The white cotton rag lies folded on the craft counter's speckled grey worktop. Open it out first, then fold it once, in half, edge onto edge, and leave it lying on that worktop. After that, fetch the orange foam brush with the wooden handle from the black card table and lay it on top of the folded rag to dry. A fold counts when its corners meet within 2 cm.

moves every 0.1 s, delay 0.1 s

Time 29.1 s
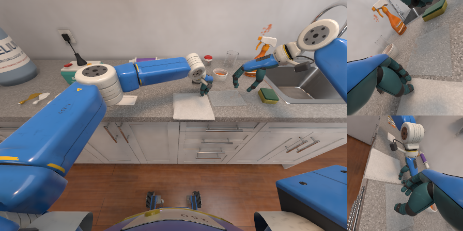C549 R572568356500600500418500557035t515522624i521571625m504572625e624555277 L540595379505600506432508427007t515466624i521446626m504443625e446543322 E500549

L497504498t500496500i500505499m500504500
L497504498t500497500i500504499m500505500
L498504498t500497501m501505500
L498504498t500496501i500503500m501506500
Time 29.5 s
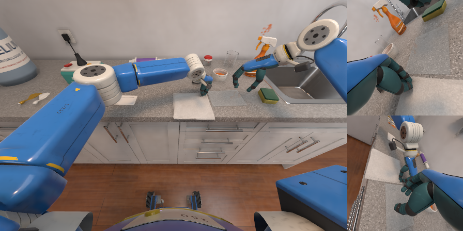C549 R572568355500600500418500557035t515522624i521571625m504572625e624555277 L540595379505600506432508427000t515462624i521451625m504448626e445543321 E500549

Lt500495500
Lt501493499m500504499
hold
Lt502488496i499507497m500506497
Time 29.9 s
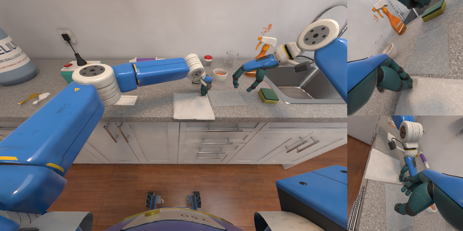C549 R572568355500600500418500557035t515522624i521571625m504572625e624555277 L540594378505600506432508427000t514459625i522453625m504451627e445543322 E500549

Lt503477491i498514494m501510495
Lt505469485i497519490m501512493
hold
Lt506471486
hold
